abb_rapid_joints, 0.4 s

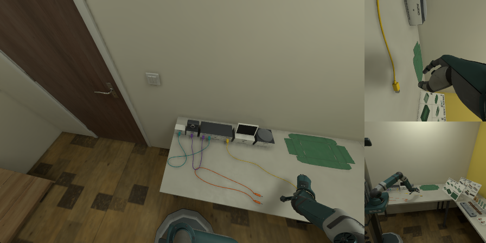R joints -44 65 88 -39 -51, 588 483 102, 73 6 -68, 12 97 21, 7, tips 15 39 124, 21 82 125, 5 40 64. Torso joints 735. Base. Head 100 54. Camera -72 245 877, -10 58 -81, 98 17 0
MoveAbsJ [-43.7,64.8,88.4,-38.7,-50.6], vmax, fine, tool0;
g_MoveTo 6.9;
Set_thumb [15.1,39.0,124.2];
Set_index [21.0,81.9,124.9];
Set_middle [5.1,39.9,64.0];
Set_torso [735.3];
Set_base [0.0,0.0,0.0];
Set_head [100.0,54.1];

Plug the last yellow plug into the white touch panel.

MoveAbsJ [-42.1,66.2,86.8,-40.1,-58.7], vmax, fine, tool0;
Set_thumb [15.0,39.0,124.2];
Set_index [20.9,81.7,124.9];
Set_base [-0.1,0.0,0.0];
